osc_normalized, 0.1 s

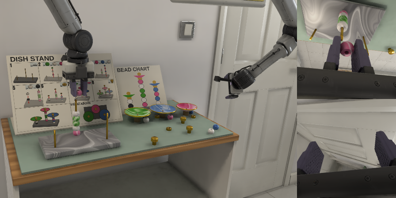R 249 -343 925, 83 -30 -47, 44 -16 88, 94. L 99 474 1010, 0 0 -100, 0 -100 0, 23. Base. Camera -898 745 1304, 84 -46 -29, -46 -88 5

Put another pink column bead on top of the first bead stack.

[0.000, 0.000, 0.000, 0.000, 0.000, 0.000, -1.00, 0.001, 0.006, 0.001, 0.000, 0.000, 0.000, 0.98, 0.000, 0.000, 0.000]
